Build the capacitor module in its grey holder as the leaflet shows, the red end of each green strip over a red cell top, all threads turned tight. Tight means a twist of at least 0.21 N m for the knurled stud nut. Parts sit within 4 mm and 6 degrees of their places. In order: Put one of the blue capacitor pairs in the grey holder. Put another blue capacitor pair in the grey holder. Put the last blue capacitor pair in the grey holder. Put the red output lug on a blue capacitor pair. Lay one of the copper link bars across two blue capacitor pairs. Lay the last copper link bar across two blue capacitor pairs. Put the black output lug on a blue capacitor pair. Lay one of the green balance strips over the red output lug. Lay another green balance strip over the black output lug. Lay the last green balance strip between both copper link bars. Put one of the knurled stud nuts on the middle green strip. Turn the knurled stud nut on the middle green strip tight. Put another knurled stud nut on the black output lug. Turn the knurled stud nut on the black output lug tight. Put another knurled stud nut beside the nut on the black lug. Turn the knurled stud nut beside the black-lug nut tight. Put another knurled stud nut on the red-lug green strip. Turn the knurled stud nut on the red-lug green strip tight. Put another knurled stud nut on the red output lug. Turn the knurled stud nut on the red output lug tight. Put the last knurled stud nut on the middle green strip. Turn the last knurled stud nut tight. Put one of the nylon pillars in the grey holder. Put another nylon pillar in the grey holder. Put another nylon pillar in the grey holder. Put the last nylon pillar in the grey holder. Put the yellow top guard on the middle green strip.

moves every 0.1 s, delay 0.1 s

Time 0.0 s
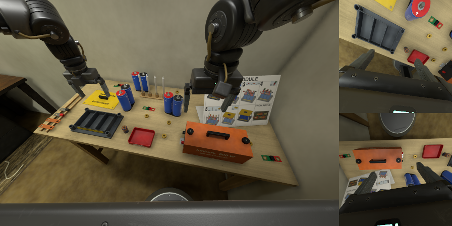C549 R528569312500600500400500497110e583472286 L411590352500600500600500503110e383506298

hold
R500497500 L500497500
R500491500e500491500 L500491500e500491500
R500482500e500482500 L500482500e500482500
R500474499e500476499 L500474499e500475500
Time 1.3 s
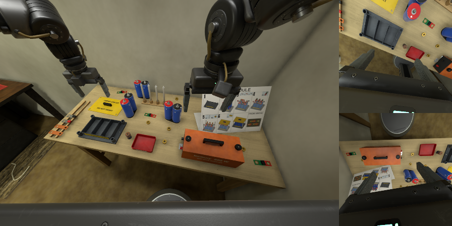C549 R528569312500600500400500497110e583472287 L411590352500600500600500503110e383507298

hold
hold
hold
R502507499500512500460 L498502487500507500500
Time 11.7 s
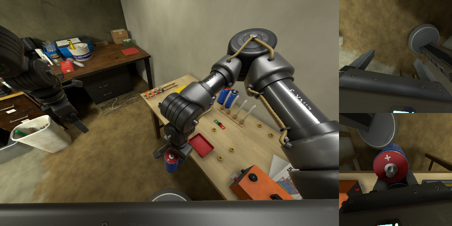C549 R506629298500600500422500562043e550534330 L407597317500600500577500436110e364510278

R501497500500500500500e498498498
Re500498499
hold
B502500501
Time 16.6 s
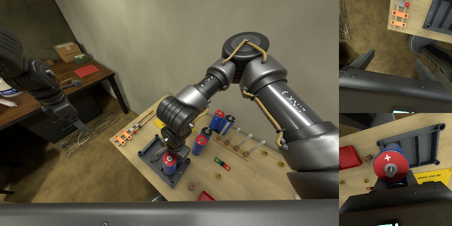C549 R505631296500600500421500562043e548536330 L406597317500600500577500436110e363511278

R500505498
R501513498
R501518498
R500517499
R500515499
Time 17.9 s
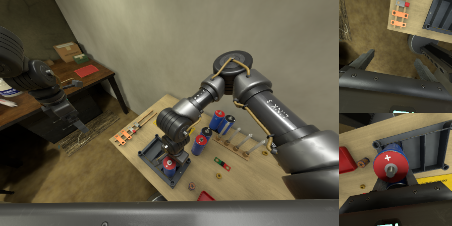C549 R505643296500600500421500562043e547547331 L406597317500600500577500436110e363511278

hold
R500500499500500500511
hold
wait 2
R500499500
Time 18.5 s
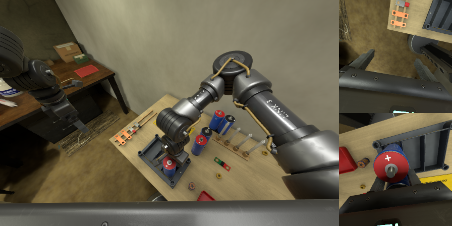C549 R505643296500600500421500562054e546547331 L406597317500600500577500436110e363511278

R501489500
R501476500
R506460504
R514450509
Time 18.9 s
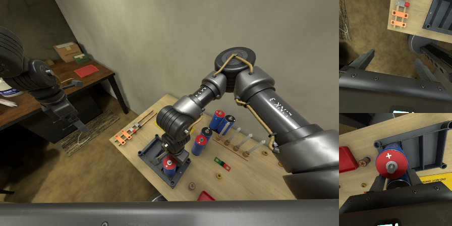C549 R506637296500600500421500562054e549540331 L406597317500600500577500436110e363511278

R528456519
R542471528
R551489536
R554501538e569500494
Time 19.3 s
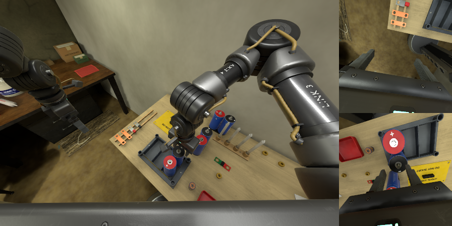C549 R518622305500600500421500562054e572529331 L407597318500600500577500436110e363511278

R554509538
R552511536500499499500
R543512530
R533510522
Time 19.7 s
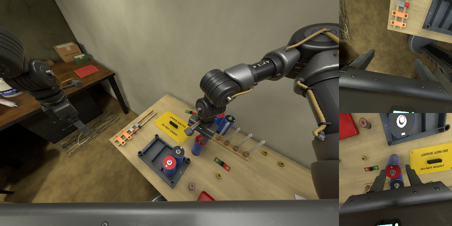C549 R538625320500600500421500561054e595533327 L406598317500600500577500436110e363511278

R519507513
R508503506
hold
hold
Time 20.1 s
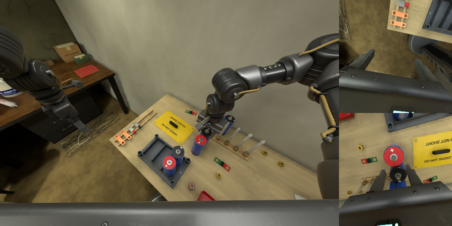C549 R545628325500600500421500561054e600534325 L406598317500600500577500436110e363511278

hold
hold
R500510501
R500521502
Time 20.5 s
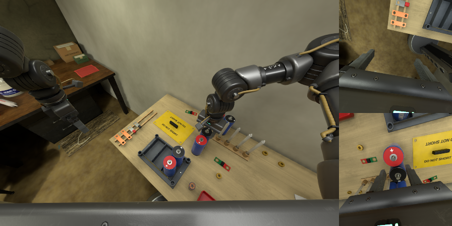C549 R545628325500600500421500561054e600535326 L406598317500600500577500436110e363511278

R500530501
R500532501
R500530500500501501500
R500525500501501501500e499516502
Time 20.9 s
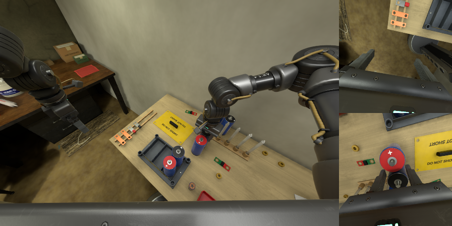C549 R545639326501600500421501561054e599545327 L406598317500600500577500436110e363511278

R501518499e499512501
R500511500e498507501
R500505500
hold
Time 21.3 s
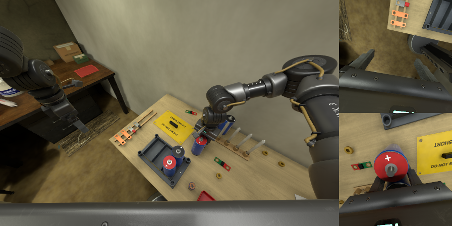C549 R545646326500600500421500562054e599548328 L406597317500600500577500436110e363510278

hold
hold
R500499500500500500460
R500499500500500500460
R500500500500500500460
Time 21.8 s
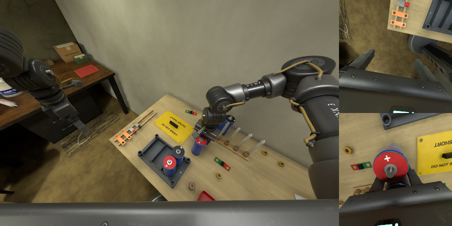C549 R545646326500600500421500562054e599548328 L406597317500600500577500436110e363511278

hold
R499500500500500500460
R499500500500500500490
R499498499500501500490
R495488498500507500490
R490475497500515500500
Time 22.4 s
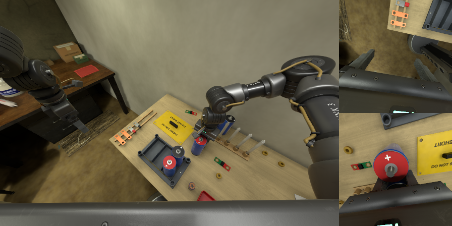C549 R545646326500600500422500562043e598548328 L406597317500600500577500436110e363511278

R482461495500527500500
R476453492501537500500e480465502
R473450490501544500500e474454500
R472451490501546500500e473452498
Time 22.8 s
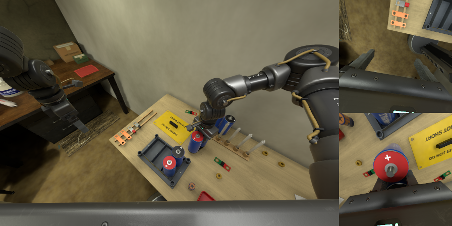C549 R537631323500600500454500589043e590535328 L406597317500600500577500436110e363510278

R473454491500545500500e476460496
R472455491500545501500e477464494
R473455491500546501500e479466492
R472454491501546500500e478465491
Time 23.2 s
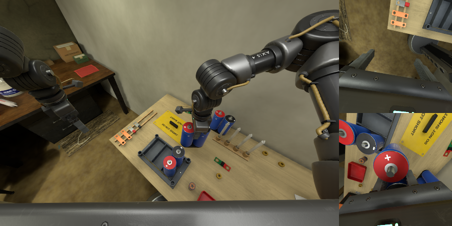C549 R527614319500600500515500599043e582520326 L406598317500600500577500436110e363511278

R472454490500546500500e478467489
R472459490500545500500e478468488
R473471491500546500500e476469487
R473483491501545500500e473478491
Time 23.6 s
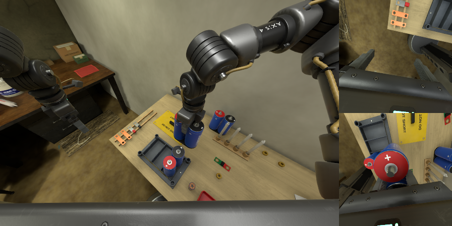C549 R516598315500600499572500570043e572507322 L406597317500600500577500436110e363510278

R473492491501545500500e472490496
R472495490500546500500e473498499
R473498491500546500500e474501500
R473499491500546500500e473503500
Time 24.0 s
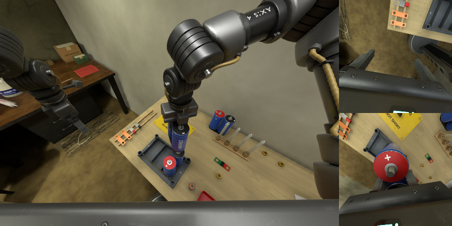C549 R505596311500600499599500513043e561506321 L406598317500600500577500436110e363511278

R473506490501546500500e471508502
R474516490500544500500e470516505
R479533492500535500500e471528509
R485548495500526500500e474538512
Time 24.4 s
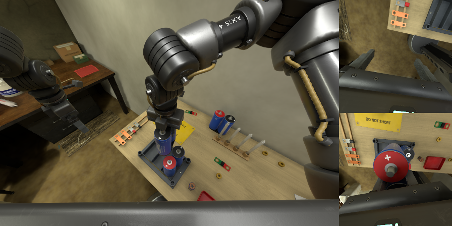C549 R494601308500600500588500453043e549513323 L406597317500600500577500436110e363511278

R494556497500513500500e480543512
R499556498e486543511
R502545499e491535508
R502532499500500500500e494525505
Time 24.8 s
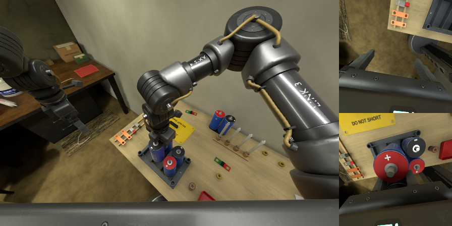C549 R491624306500600500579500439043e542530327 L406597317500600500577500436110e363510277

R501515499e497512502
R500504498e498505500
Re501499500
hold
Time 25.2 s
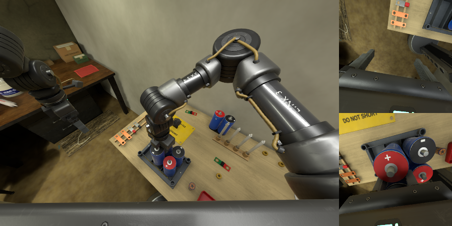C549 R491631307500600500579500439043e541534328 L406598317500600500577500436110e363511278

hold
R501497500
hold
hold
hold
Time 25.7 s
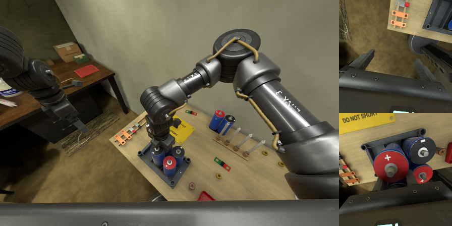C549 R492631307500600500579500439043e541534328 L406597317500600500577500436110e363511278

hold
hold
R501496498
hold
R500496499
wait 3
R500505501
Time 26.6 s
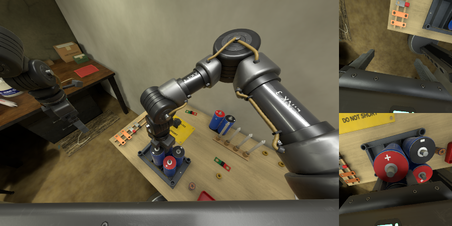C549 R492631306500600500579500439043e541534328 L406597317500600500577500436110e363511278

R500513502
R500518501
R500517500e495513500
R500515499e497511501
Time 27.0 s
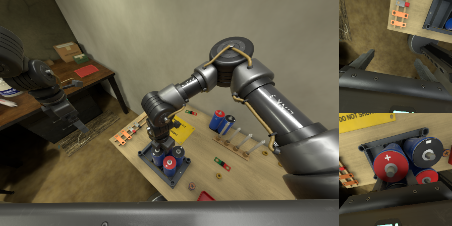C549 R491638307500600500579500439043e540540329 L406597317500600500577500436110e363510278

R500512500e499509501
R500507500e499507500
R500504500e499503500
R500500500e500501500
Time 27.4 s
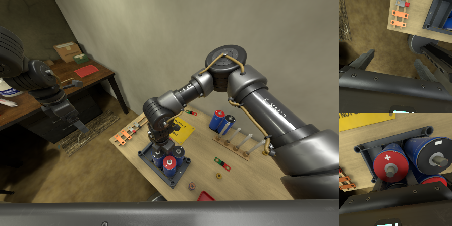C549 R491643307500600500579500439043e539543329 L406597317500600500577500436110e363510278

hold
hold
hold
R500497500
hold
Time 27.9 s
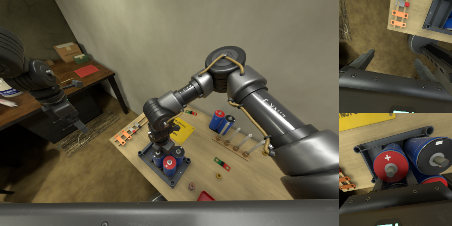C549 R492643307500600500579500439043e540544329 L406598317500600500577500436110e363511278

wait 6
R500497499500500500511
R500500499
hold
hold
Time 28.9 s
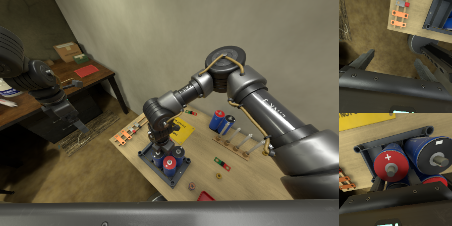C549 R491643307500600500579500439054e540544329 L406598317500600500577500436110e363511278

R501500500
R501491500
R500478500
R505462503500503500500
R513451507500506500500
